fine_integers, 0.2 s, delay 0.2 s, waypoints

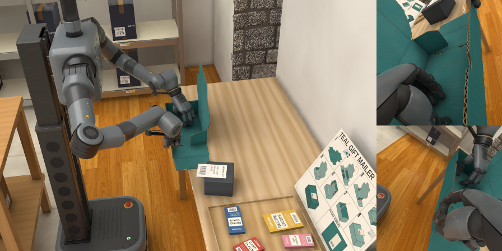R 384 -223 866, -2 -8 -100, 17 98 -8, 0, tips 35 77 94, 29 109 120, 6 41 65, -13 37 59. L 460 53 819, 1 1 -100, -58 81 0, 29, tips 17 -24 124, 26 -70 125, 6 -70 124, -15 -70 121. Base. Camera 320 -1680 2021, 8 81 -57, 99 -12 -3
38384,-22324,86613,-2646,-31140,1291,0,3493,7680,9415,2948,10942,12021,560,4058,6473,-1298,3709,5925,45969,5267,81918,-9559,29841,61,2917,1677,-2409,12361,2560,-6977,12472,560,-6975,12448,-1465,-6994,12055,0,0,0

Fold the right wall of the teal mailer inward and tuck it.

43700,-19928,86613,-3008,-31148,663,0,3489,7674,9412,2958,10945,12018,560,4059,6463,-1296,3712,5915,45796,5424,80269,-9618,29908,144,3694,1972,-2133,12379,2661,-7877,12619,560,-6967,12451,-1495,-6920,12049,-2,2,-2
